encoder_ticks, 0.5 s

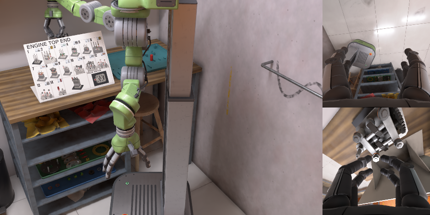R joints 39 45 32 32 88 -164 -137, 546 -501 1029, 0 26 -97, -100 3 0, 19, tips 18 -17 147, 18 18 146, -18 18 146, -18 -17 146. L joints 87 -60 91 78 127 139 -118, 96 468 924, 0 0 -100, 93 37 0, 126, tips 18 74 147, 18 -74 147, -18 -74 147, -18 74 147. Torso joints 738. Base. Camera 22 1412 1782, -4 -84 -54, -100 3 2
2486,2565,2413,2414,3052,178,491,19,18,-17,147,18,18,146,-18,18,146,-18,-17,146,3040,1363,3081,2931,3495,3627,702,126,18,74,147,18,-74,147,-18,-74,147,-18,74,147,738,0,0,2048

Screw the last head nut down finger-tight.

2486,2565,2411,2416,3050,181,493,9,18,-10,147,18,13,146,-18,11,146,-18,-12,146,3040,1363,3081,2931,3495,3627,702,126,18,74,147,18,-74,147,-18,-74,147,-18,74,147,738,0,0,2048
